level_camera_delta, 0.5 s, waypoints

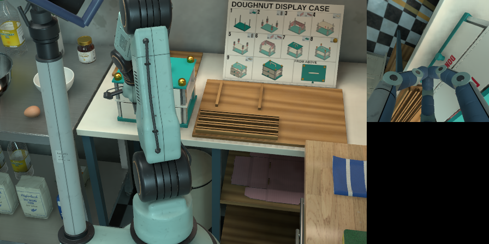R -161 959 1307, 6 95 31, 19 -31 93, 0, tips 0 -7 146, 6 3 146, -6 3 146. Base. Camera 1088, -2 61 79, 100 3 0

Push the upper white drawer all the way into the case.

R490470460500500500544t500478501i519511501m481511501 B499500500
